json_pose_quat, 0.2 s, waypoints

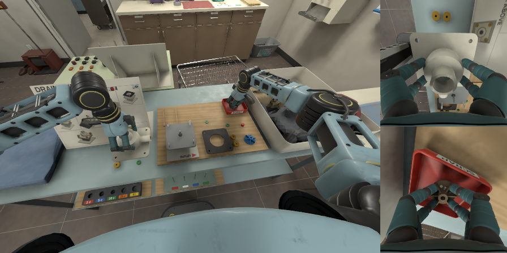R 631 -355 42, 21 -4 -98, -41 90 -13, 18, tips 18 -17 130, 19 17 130, -19 17 130, -19 -21 131. L 390 177 171, 0 0 -100, 100 0 0, 60, tips 19 38 125, 19 -38 126, -19 -38 123, -19 38 123. Base. Head -9 54. Camera 126 -11 580, 57 -9 -82, -15 -99 0
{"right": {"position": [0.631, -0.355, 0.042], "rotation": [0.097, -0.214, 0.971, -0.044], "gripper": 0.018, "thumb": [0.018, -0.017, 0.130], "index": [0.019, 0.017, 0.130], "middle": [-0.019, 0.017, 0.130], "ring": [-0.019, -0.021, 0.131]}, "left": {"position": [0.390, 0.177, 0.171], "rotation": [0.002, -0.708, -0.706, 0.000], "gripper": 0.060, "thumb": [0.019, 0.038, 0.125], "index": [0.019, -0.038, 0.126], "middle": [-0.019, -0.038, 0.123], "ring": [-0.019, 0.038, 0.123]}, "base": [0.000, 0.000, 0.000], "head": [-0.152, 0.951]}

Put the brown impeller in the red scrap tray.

{"right": {"position": [0.631, -0.355, 0.041], "gripper": 0.003, "thumb": [0.018, -0.012, 0.128], "index": [0.018, 0.007, 0.126], "middle": [-0.019, 0.007, 0.126], "ring": [-0.019, -0.008, 0.126]}, "left": {"position": [0.390, 0.178, 0.171], "rotation": [0.000, -0.706, -0.709, 0.000], "gripper": 0.044, "thumb": [0.018, 0.020, 0.121], "index": [0.018, -0.009, 0.119], "middle": [-0.020, -0.008, 0.113], "ring": [-0.020, 0.009, 0.114]}}
